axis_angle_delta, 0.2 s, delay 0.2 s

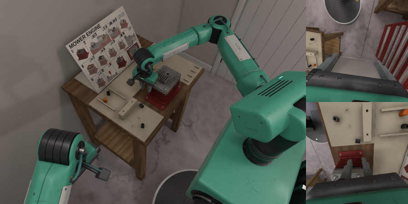R 546 -186 133, -2 -7 -100, 100 9 -3, 28. L 420 298 329, 0 0 -100, 0 100 0, 110. Base. Camera 181 337 971, 29 -47 -83, -82 -58 4

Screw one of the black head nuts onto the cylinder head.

right position: 0.3 1.5 -2.7; rotation: -0.06 -0.08 -0.99 45.5
left position: 0.0 0.0 0.0
base: 0.0 0.0 0.0
